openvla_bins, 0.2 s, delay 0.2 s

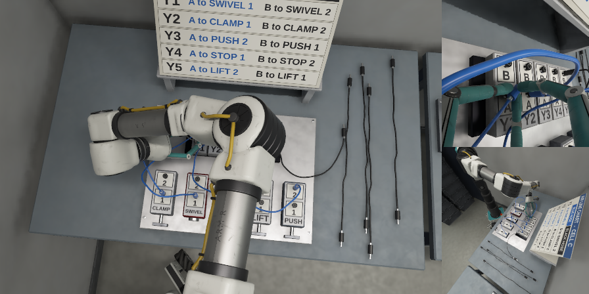R -53 -44 1059, 65 -23 73, 73 45 -51, 6, tips 0 -10 197, 10 4 198, -5 5 197. Base. Camera 1083, -1 -24 -97

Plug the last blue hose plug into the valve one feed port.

128 127 123 128 128 128 0 128 128 128 128 128 128 128 128 128 128 128 128
